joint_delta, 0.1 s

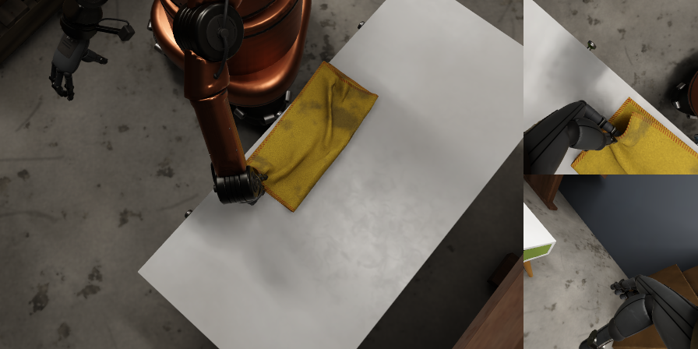R joints -52 70 -28 104 60 -14 -22, 488 82 715, 0 0 -100, 100 0 0, 81, tips 13 -10 103, 18 89 104, 3 90 105, -11 90 102. L joints 21 101 -61 45 -130 -54 135, 368 432 475, -79 -4 -61, -61 -4 79, 0, tips 4 -40 103, 15 -36 103, 6 -38 53, -8 -36 47. Torso joints 14. Camera 595 685 1678, -18 -20 -96, -66 75 -3

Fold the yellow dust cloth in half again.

L494503499497501498508500t509490497i502508497m500500500r500500500
